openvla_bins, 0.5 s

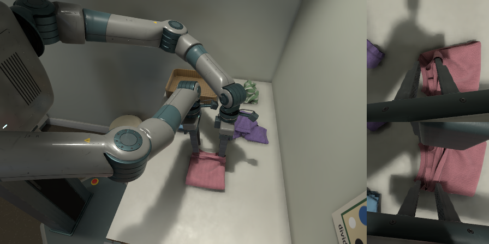R 55 100 870, 15 79 59, -21 61 -76, 32. L 158 113 857, -2 77 63, -20 62 -76, 34. Base. Camera 772, -1 -67 -74

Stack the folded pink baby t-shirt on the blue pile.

128 126 126 129 129 127 68 128 126 127 129 128 128 68 128 128 128
